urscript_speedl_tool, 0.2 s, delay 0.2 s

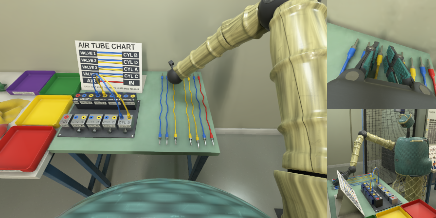R 66 604 822, 2 57 82, 100 0 -2, 24. Camera 1455, 0 76 65, 100 0 0

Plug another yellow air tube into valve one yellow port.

speedl(in_tool([0.000, -0.001, 0.000, 0.00, 0.00, 0.00]), a=5)
rq_move(255)
